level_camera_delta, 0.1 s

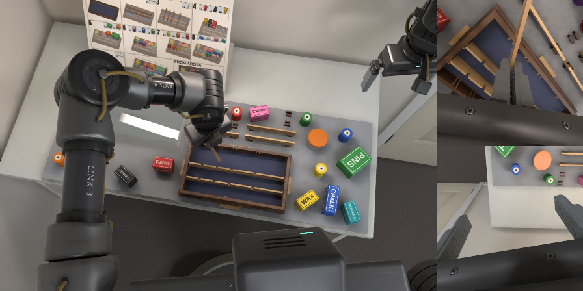R 371 781 440, 0 100 0, -100 0 -8, 110. L -36 1012 395, 0 100 0, 88 0 47, 3. Base. Camera 1113, -1 93 36, 100 1 0

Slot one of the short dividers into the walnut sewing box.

R500500500 L494500485500518500497 B500500500
